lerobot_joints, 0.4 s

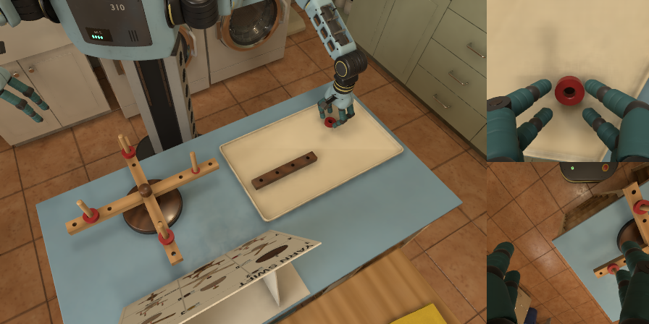R joints 92 43 -64 109 -78 115 159, 411 -156 1106, 0 0 -100, 0 100 0, 112, tips 19 -66 131, 19 66 131, -19 66 131, -19 -66 131. L joints 78 125 -106 93 96 -64 11, 145 656 839, -1 0 -100, -71 -71 0, 34, tips 19 25 131, 19 -25 131, -19 -26 131, -19 25 131. Torso joints 683. Base. Camera 903 401 1689, -55 -3 -83, -6 100 1
{"right_j1.pos": 92.5, "right_j2.pos": 42.8, "right_j3.pos": -64.2, "right_j4.pos": 109.2, "right_j5.pos": -78.4, "right_j6.pos": 115.1, "right_j7.pos": 159.4, "right_grip.pos": 100, "right_thumb_x.pos": 18.6, "right_thumb_y.pos": -65.9, "right_thumb_z.pos": 131.2, "right_index_x.pos": 18.6, "right_index_y.pos": 65.7, "right_index_z.pos": 131.2, "right_middle_x.pos": -18.6, "right_middle_y.pos": 65.7, "right_middle_z.pos": 131.2, "right_ring_x.pos": -18.6, "right_ring_y.pos": -65.7, "right_ring_z.pos": 131.2, "left_j1.pos": 78.1, "left_j2.pos": 125.2, "left_j3.pos": -106.2, "left_j4.pos": 93.1, "left_j5.pos": 95.6, "left_j6.pos": -64.0, "left_j7.pos": 10.9, "left_grip.pos": 31, "left_thumb_x.pos": 19.0, "left_thumb_y.pos": 25.4, "left_thumb_z.pos": 130.6, "left_index_x.pos": 18.6, "left_index_y.pos": -25.2, "left_index_z.pos": 131.1, "left_middle_x.pos": -18.6, "left_middle_y.pos": -25.6, "left_middle_z.pos": 130.9, "left_ring_x.pos": -18.6, "left_ring_y.pos": 25.3, "left_ring_z.pos": 131.4, "t1.pos": 683.0, "forward.pos": 0.0, "left.pos": 0.0, "turn_left.pos": 0.0}

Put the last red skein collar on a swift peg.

{"right_j1.pos": 92.5, "right_j2.pos": 42.8, "right_j3.pos": -64.2, "right_j4.pos": 109.2, "right_j5.pos": -78.4, "right_j6.pos": 115.1, "right_j7.pos": 159.4, "right_grip.pos": 100, "right_thumb_x.pos": 18.6, "right_thumb_y.pos": -65.8, "right_thumb_z.pos": 131.2, "right_index_x.pos": 18.6, "right_index_y.pos": 65.7, "right_index_z.pos": 131.2, "right_middle_x.pos": -18.6, "right_middle_y.pos": 65.7, "right_middle_z.pos": 131.2, "right_ring_x.pos": -18.6, "right_ring_y.pos": -65.7, "right_ring_z.pos": 131.2, "left_j1.pos": 78.1, "left_j2.pos": 125.1, "left_j3.pos": -106.7, "left_j4.pos": 93.4, "left_j5.pos": 95.5, "left_j6.pos": -63.5, "left_j7.pos": 11.1, "left_grip.pos": 31, "left_thumb_x.pos": 19.0, "left_thumb_y.pos": 25.3, "left_thumb_z.pos": 130.6, "left_index_x.pos": 18.6, "left_index_y.pos": -25.5, "left_index_z.pos": 131.1, "left_middle_x.pos": -18.6, "left_middle_y.pos": -26.3, "left_middle_z.pos": 130.9, "left_ring_x.pos": -18.6, "left_ring_y.pos": 25.2, "left_ring_z.pos": 131.5, "t1.pos": 683.0, "forward.pos": 0.0, "left.pos": 0.0, "turn_left.pos": 0.0}
